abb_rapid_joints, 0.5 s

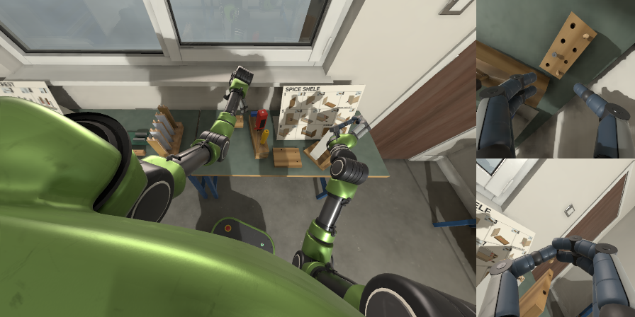R joints -3 -2 129 12 -55 31, 640 -211 352, 95 -21 22, -31 -59 74, 0, tips 0 -7 129, 12 4 129, -12 8 131. L joints 4 40 66 -23 -80 -131, 733 292 124, 0 -11 -99, 61 79 -9, 57, tips 0 37 145, 12 -37 146, -12 -37 146. Torso joints 555. Base. Camera 94 26 802, 43 19 -88, 40 -92 0
T_ROB_R: MoveAbsJ [-2.7,-1.7,128.5,12.4,-55.5,31.0], vmax, fine, tool0;
T_ROB_R: g_MoveTo 0.0;
T_ROB_R: Set_thumb [0.0,-7.3,128.7];
T_ROB_R: Set_index [11.5,4.0,129.4];
T_ROB_R: Set_middle [-11.5,7.6,131.2];
T_ROB_L: MoveAbsJ [3.8,40.0,66.4,-23.5,-80.3,-131.3], vmax, fine, tool0;
T_ROB_L: g_MoveTo 57.3;
T_ROB_L: Set_thumb [0.0,37.4,145.1];
T_ROB_L: Set_index [11.5,-36.8,146.4];
T_ROB_L: Set_middle [-11.5,-37.1,146.4];
Set_torso [554.9];
Set_base [0.0,0.0,0.0];

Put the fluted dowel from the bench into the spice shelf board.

T_ROB_R: MoveAbsJ [2.3,-4.7,125.6,24.8,-43.4,41.5], vmax, fine, tool0;
T_ROB_R: Set_thumb [0.0,-6.1,128.3];
T_ROB_R: Set_index [11.5,3.7,129.1];
T_ROB_R: Set_middle [-11.5,2.7,128.1];
T_ROB_L: g_MoveTo 57.2;
T_ROB_L: Set_thumb [0.0,37.6,145.1];
T_ROB_L: Set_index [11.5,-36.5,146.5];
T_ROB_L: Set_middle [-11.5,-36.4,146.4];
Set_base [0.0,0.1,0.0];
